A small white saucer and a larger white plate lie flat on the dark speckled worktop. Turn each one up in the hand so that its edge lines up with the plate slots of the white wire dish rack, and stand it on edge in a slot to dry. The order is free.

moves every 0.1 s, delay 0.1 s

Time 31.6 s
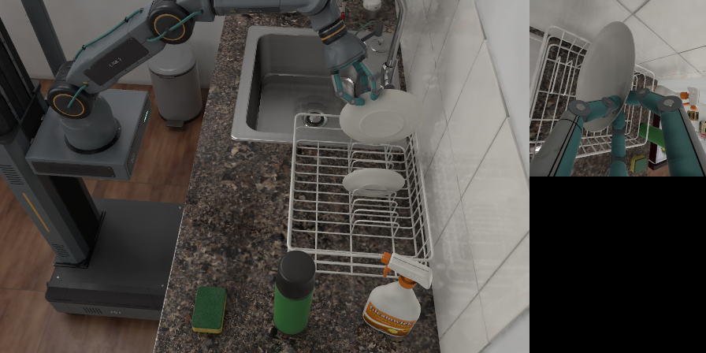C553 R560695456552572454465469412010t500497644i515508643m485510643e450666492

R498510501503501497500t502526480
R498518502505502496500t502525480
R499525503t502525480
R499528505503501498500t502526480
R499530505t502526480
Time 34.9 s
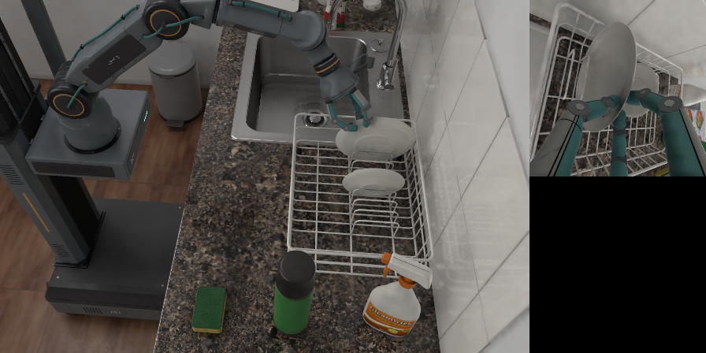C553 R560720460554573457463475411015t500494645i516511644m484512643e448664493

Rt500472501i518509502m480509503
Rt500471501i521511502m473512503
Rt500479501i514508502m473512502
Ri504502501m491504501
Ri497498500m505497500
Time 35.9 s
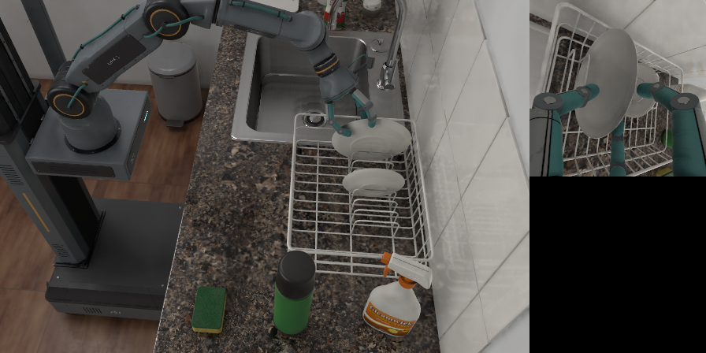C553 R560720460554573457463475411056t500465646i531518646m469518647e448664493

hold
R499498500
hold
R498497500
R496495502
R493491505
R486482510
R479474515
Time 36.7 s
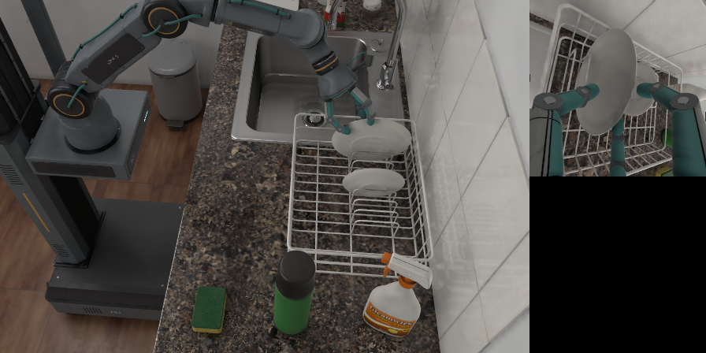C553 R558718461554572457463475411056t500465646i531518646m469518647e446662493

R469468518
R461467519
R456470519
R454473516
R460479513
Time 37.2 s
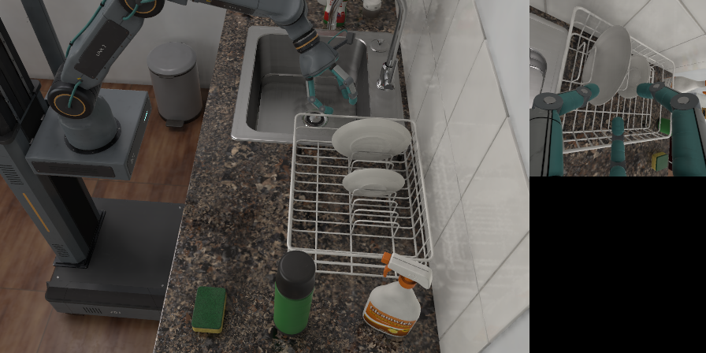C553 R542705469554572457463475411056t500465646i531518646m469518647e432649497

R469485509
R482492505
R491496502
hold
hold
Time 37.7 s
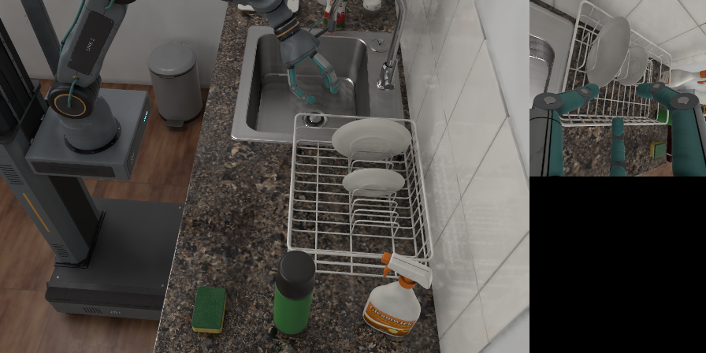C553 R536703471554572457463475411056t500465646i531518646m469518647e425644498

hold
hold
hold
hold
hold
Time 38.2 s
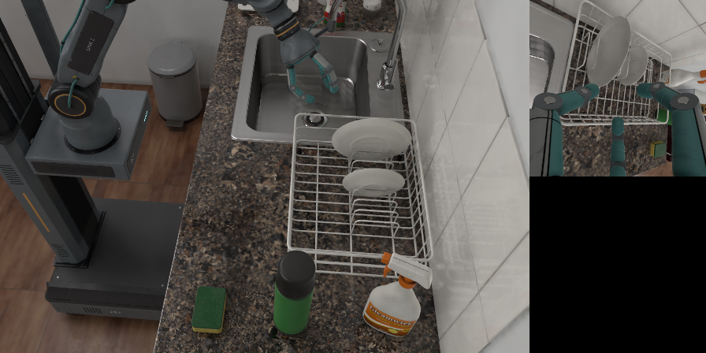C553 R536703471554573457463475411056t500465646i531518646m469518647e425644498

hold
hold
hold
hold
hold
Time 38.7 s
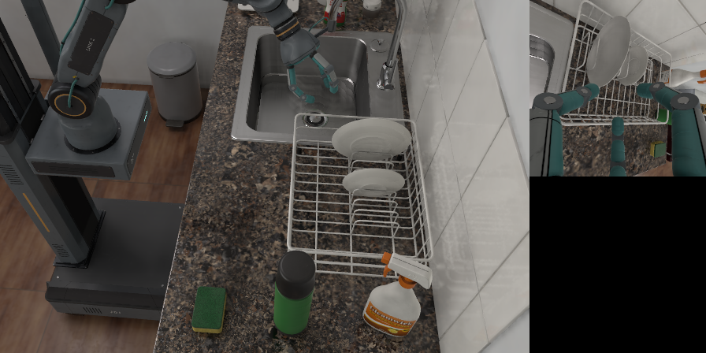C553 R536703471554573457463475411056t500465646i531518646m469518647e425644498

done
